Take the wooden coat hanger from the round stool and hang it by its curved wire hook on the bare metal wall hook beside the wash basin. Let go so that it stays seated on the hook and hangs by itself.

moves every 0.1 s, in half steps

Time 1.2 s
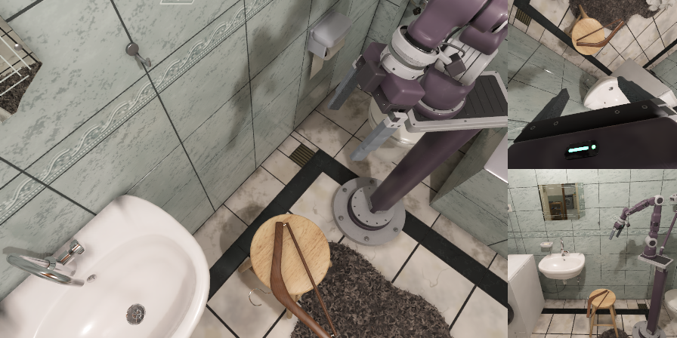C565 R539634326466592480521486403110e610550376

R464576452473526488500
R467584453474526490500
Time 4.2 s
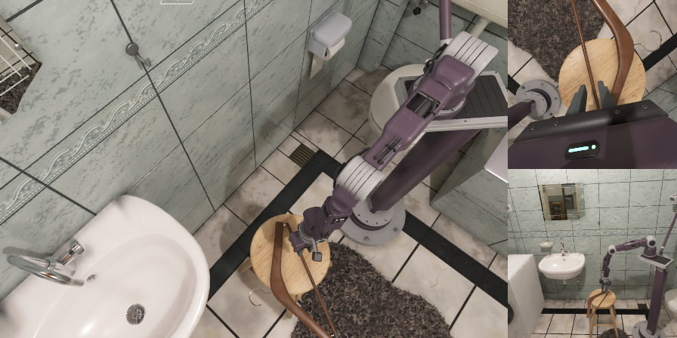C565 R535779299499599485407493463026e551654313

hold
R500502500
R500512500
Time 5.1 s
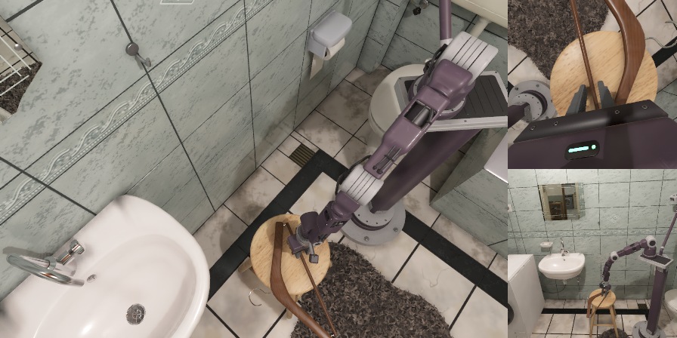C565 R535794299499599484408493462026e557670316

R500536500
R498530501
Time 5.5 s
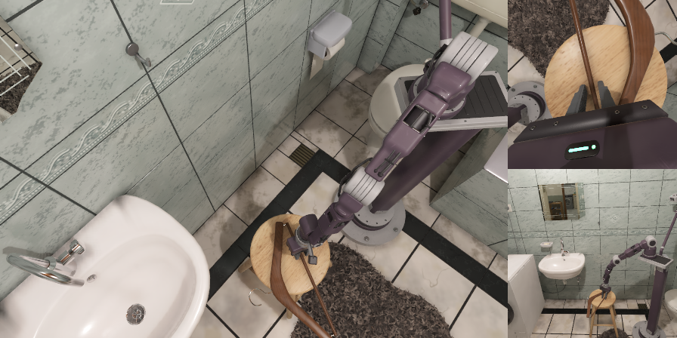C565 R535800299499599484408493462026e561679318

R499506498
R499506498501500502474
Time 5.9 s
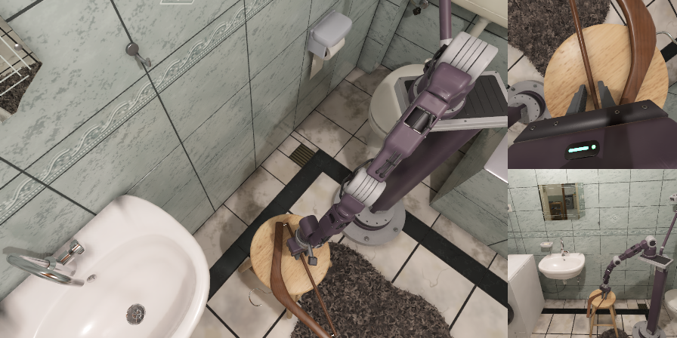C565 R535800299499599485408493462027e562679318

hold
R492504497
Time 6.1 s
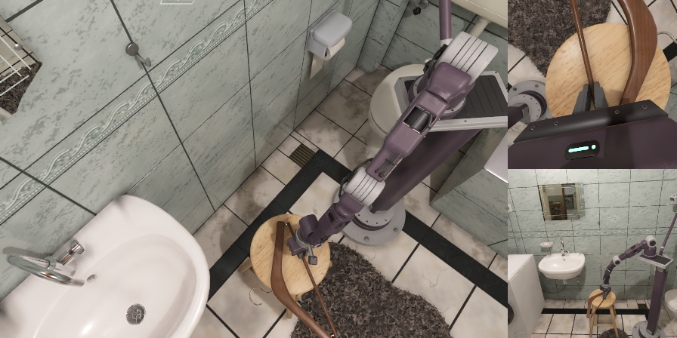C565 R535800299500599485407494463010e561679319

hold
hold
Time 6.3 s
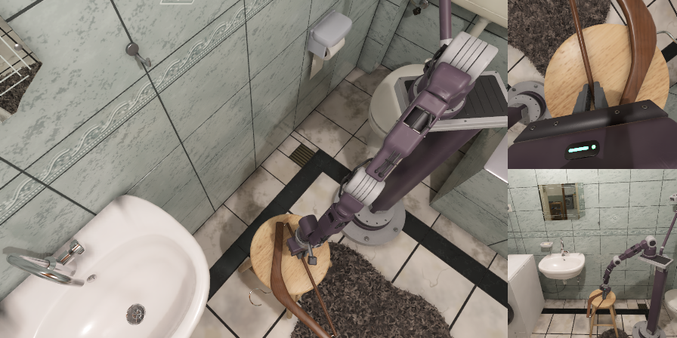C565 R535800299500599485407494463010e561679319

hold
R503504501499504503500
R510502502498510505500
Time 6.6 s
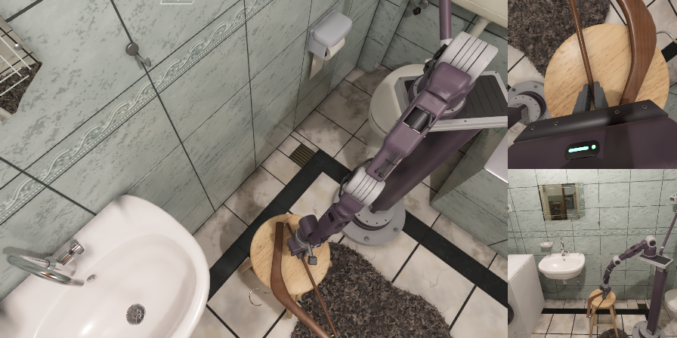C565 R535800299499599485407493463010e561679318

R523502503500518504500
R539502505500526500500
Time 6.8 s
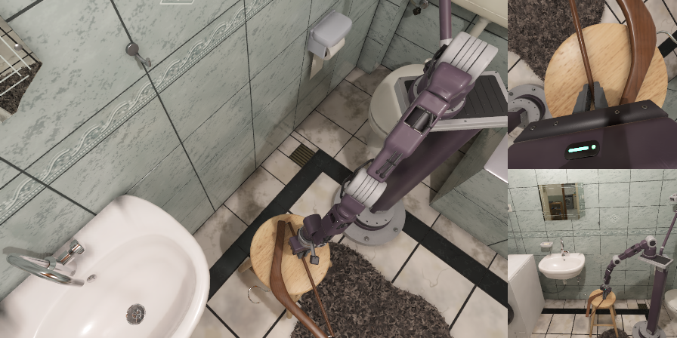C565 R536800299494599484406490469010e562677316

R549504507500532496500
R553504508498536496500
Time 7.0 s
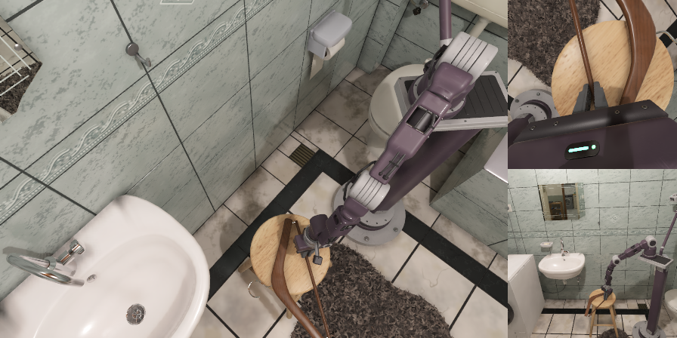C565 R540800300493599485403490479010e563676315

R558504508498538496500
R559504510500538496500
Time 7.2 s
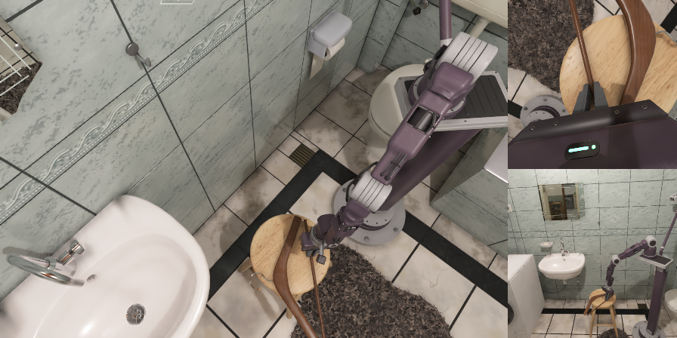C565 R545800300492599485401490493010e563674313

R561504511501536497500
R559504510500536496500
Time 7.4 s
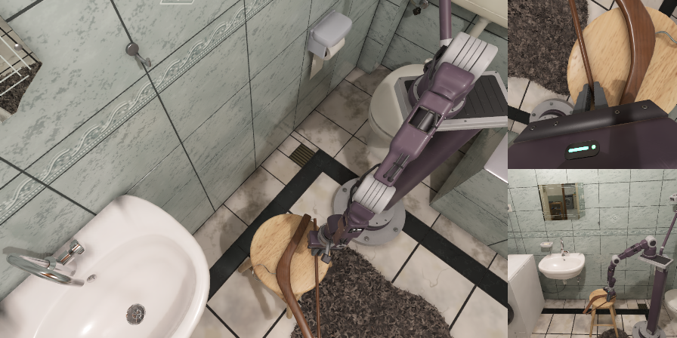C565 R550800301489598487401489505010e564673312

R558504508499536494500
R551504506500530496500
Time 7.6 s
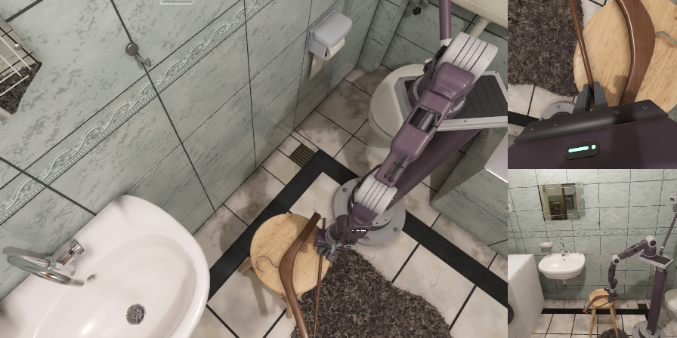C565 R555800302488599488402490518010e565673311

R540504507498524496500
R531504506499516498516
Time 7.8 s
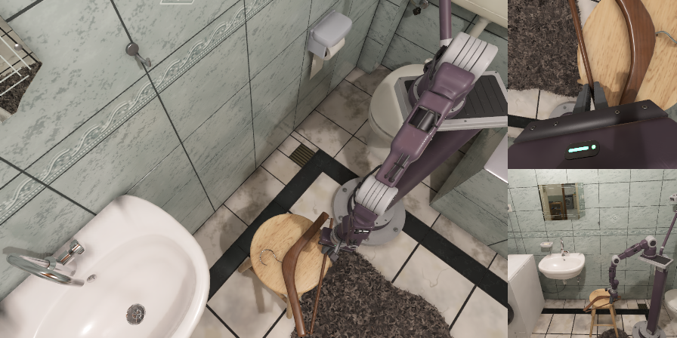C565 R558800302487599489404490527010e565673311

R519504503
hold
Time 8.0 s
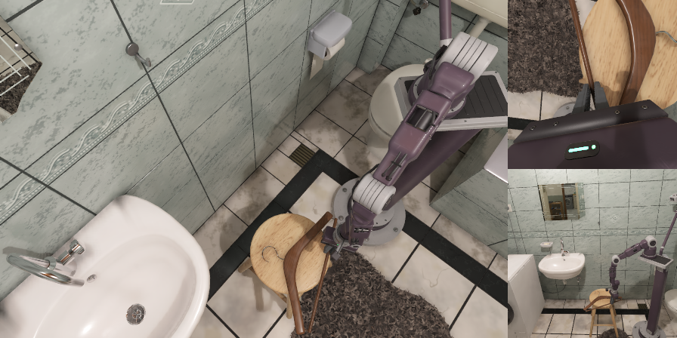C565 R560800303487599489405491530022e564673312

hold
R500496500
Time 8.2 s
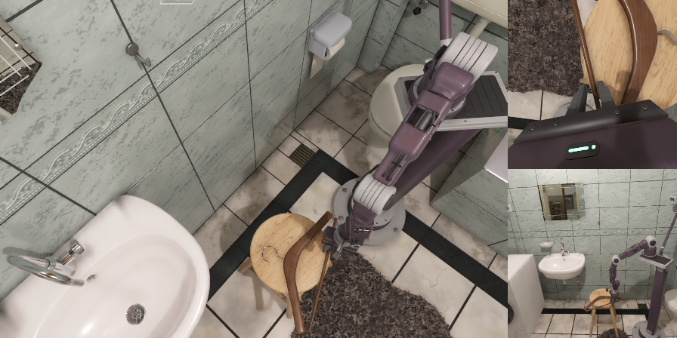C565 R561801303488599489405491530026e564674312

R498484501500502500500e481486506
R493468499498502501540
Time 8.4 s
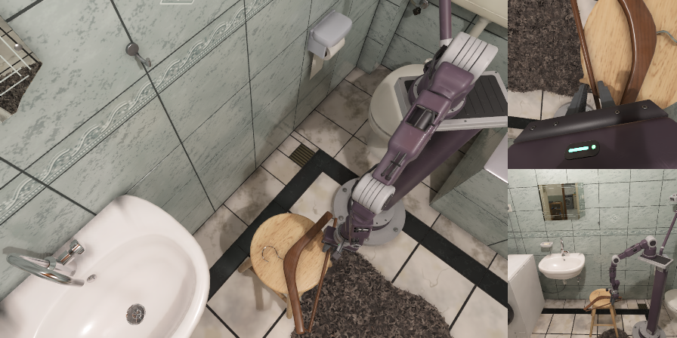C565 R561799303488599489405492530026e563672312

R475448498494506501540
R453434496487512501525
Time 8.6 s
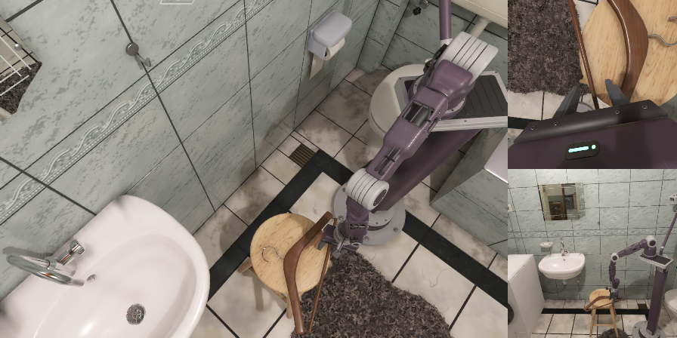C565 R559794303487598488406492532067e557668314

R424436496481518502500
R404448494477520501500
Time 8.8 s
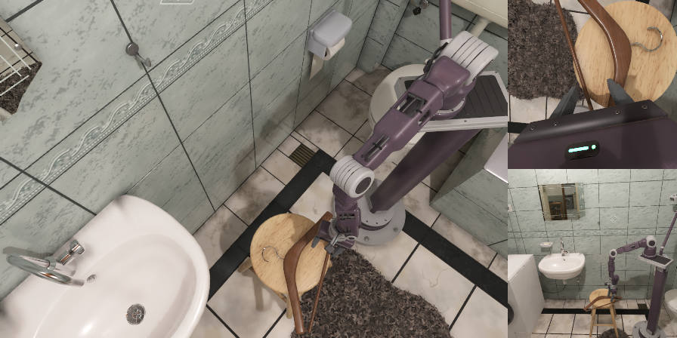C565 R552788302486597482408493538069e548663320

R397470494478520501500e431484582
R402486494481518502500
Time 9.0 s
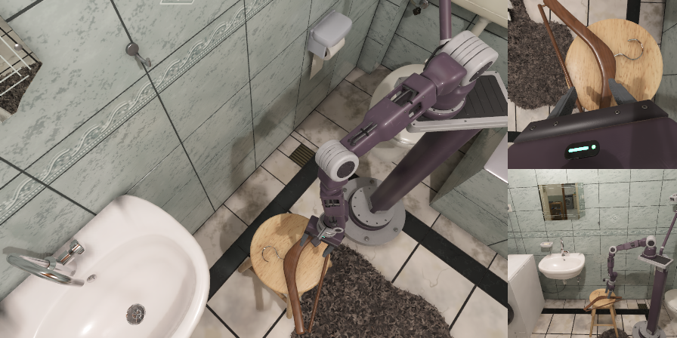C565 R542784302484596476411497545072e541660328

R422500496488512503500
R449506498
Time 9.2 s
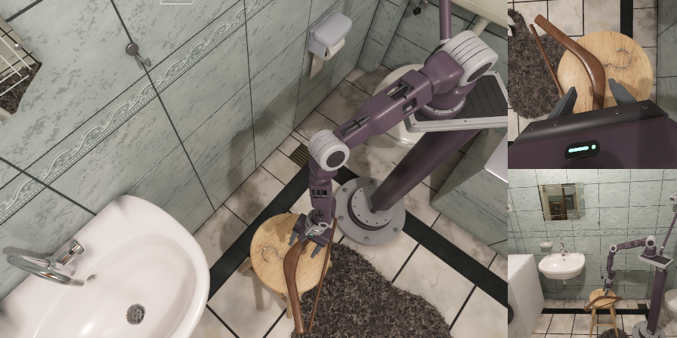C565 R533784301482594472413498549072e538661333

R475506498496502502500
R491502499498500501500
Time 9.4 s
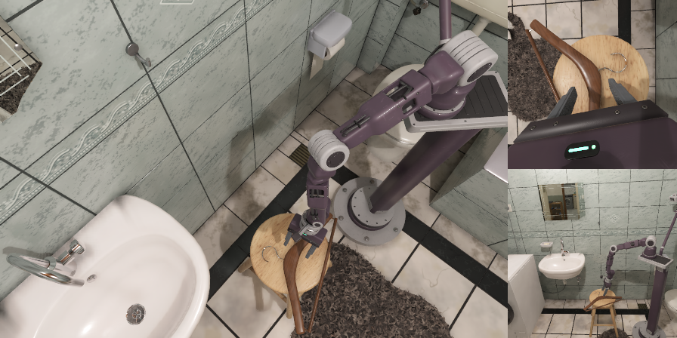C565 R530784301482594471413499550072e538662334

hold
hold
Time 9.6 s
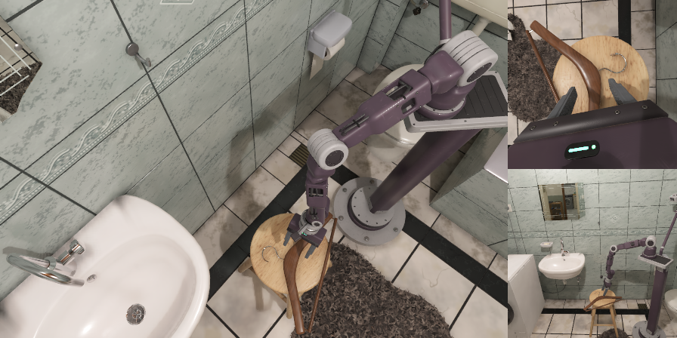C565 R530784301482594471413499550072e538662334

R500500500
R500508500
R499522498499500498500
